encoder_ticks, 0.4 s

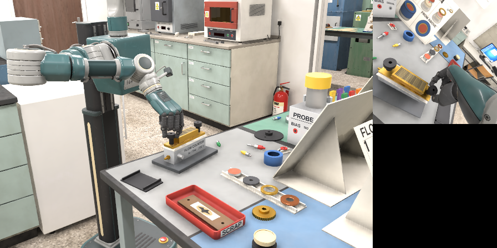R joints 116 70 -117 138 -122 73 -100, 440 -198 111, 0 0 -100, 99 -11 0, 7, tips 3 30 125, 25 60 126, 7 45 69, -10 41 63, -21 40 56. Torso joints 658. Base. Camera 1084 -1032 524, -54 77 -34, 82 57 -2
3369,2847,721,3619,654,2878,908,7,3,30,125,25,60,126,7,45,69,-10,41,63,-21,40,56,658,0,0,2048

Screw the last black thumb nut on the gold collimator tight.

3369,2847,722,3619,655,2880,909,0,17,37,123,16,53,124,7,45,69,-10,41,63,-21,41,56,658,0,0,2048
